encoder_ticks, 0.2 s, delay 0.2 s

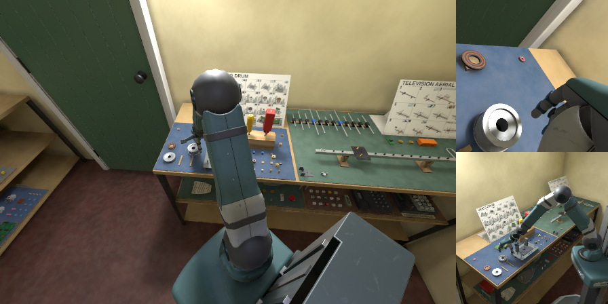R joints 24 32 113 -3 0, 579 -210 61, 1 -1 -100, 92 -40 1, 52, tips 15 1 124, 15 92 125, 7 44 74. Torso joints 571. Base. Head -43 49. Camera -2 120 735, 49 -45 -75, -68 -73 0
2316,2410,3336,2017,2047,52,15,1,124,15,92,125,7,44,74,571,0,0,2048,1560,2600

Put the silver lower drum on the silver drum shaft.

2297,2450,3300,2014,2049,52,15,1,124,15,92,125,7,44,73,571,0,0,2048,1561,2600
